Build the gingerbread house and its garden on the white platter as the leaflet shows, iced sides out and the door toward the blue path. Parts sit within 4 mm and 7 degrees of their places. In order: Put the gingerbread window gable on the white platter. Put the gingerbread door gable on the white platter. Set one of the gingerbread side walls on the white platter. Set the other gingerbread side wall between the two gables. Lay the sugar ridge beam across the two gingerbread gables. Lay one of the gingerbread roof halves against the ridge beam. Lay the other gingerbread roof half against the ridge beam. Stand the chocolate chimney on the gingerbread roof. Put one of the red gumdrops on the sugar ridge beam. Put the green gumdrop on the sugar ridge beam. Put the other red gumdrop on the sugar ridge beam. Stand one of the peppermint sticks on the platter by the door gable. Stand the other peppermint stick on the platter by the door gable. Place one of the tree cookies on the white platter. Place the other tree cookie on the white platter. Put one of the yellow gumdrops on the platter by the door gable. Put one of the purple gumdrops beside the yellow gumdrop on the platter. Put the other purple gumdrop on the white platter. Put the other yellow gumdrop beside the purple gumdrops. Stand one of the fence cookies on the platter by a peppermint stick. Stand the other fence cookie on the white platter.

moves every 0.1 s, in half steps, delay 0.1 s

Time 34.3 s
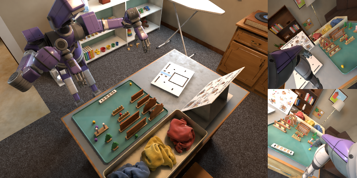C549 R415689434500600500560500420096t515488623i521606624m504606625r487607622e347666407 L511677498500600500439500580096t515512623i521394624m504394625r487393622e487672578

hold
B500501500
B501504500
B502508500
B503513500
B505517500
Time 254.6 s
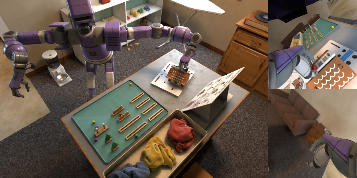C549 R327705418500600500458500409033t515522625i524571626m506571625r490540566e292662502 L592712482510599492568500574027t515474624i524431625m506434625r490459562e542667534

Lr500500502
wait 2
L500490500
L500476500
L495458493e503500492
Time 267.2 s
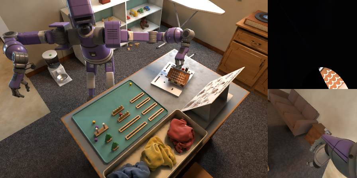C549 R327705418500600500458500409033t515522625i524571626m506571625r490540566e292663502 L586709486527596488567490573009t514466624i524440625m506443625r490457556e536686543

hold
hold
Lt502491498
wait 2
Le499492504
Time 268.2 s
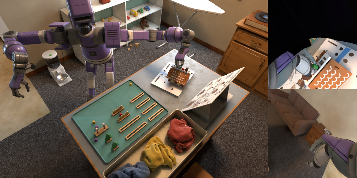C549 R327705418500600500458500409033t515522625i524571626m506571625r490540566e292662502 L587709486527596488567490573009t514466624i524440625m506444625r490457556e536682546

L500500500498500500500e499462518
Le499462516
Le498462510
Lt503491497e499476504
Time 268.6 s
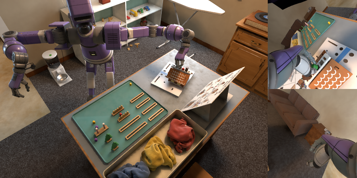C549 R327705418500600500458500409033t515522625i524571626m506571625r490540566e292662502 L587709486527595488567490573009t514466624i524440625m506444625r490457556e536674550

hold
hold
hold
L500500500496500499500
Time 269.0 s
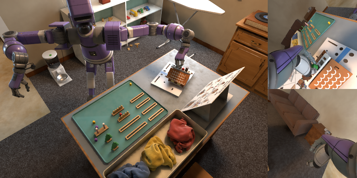C549 R327705418500600500458500409033t515522625i524571626m506571625r490540566e292662502 L587709486527595488567490573009t515466624i524440625m506444625r490457556e536672551

L498502502490500496500
L498504502488502496500
L500506502
L500506500498500500500
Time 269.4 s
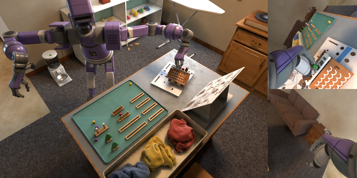C549 R327705418500600500458500409033t515522625i524571626m506571625r490540566e292662502 L586710486529594482568493573009t515466624i524440625m506444625r490457556e535674553

L500504500e499494504
L500504500
hold
L498502500
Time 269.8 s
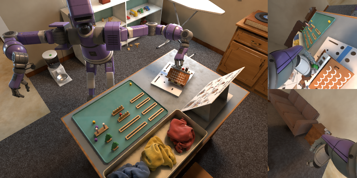C549 R327705418500600500458500409033t515522625i524571626m506571625r490540566e292662502 L586711486529594482568493573009t515466624i524440625m506444625r490457556e534674553

L496502499
L498500500499500504500
L502500500498500510500
L504502501497500516500
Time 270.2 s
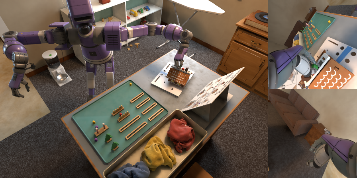C549 R327705418500600500458500409033t515522625i524571626m506571625r490540566e292662502 L586711486528594481568494573009t515466624i524440625m506444625r490457556e534674553

L506504501497500518500
L506502501497500516500
L506500501498500514500
L504500501498500510500
